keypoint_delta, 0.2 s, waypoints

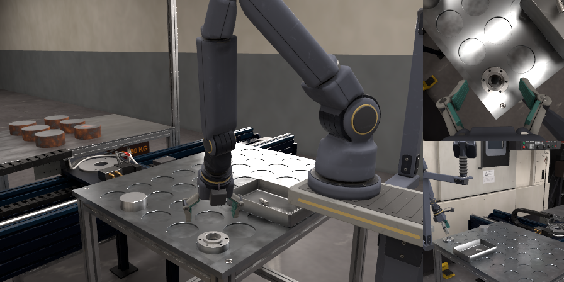R -3 385 790, -7 90 43, 99 0 17, 96. Camera 456, 0 25 97, 100 1 0

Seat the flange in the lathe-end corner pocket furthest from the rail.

R492450508501500501501499501
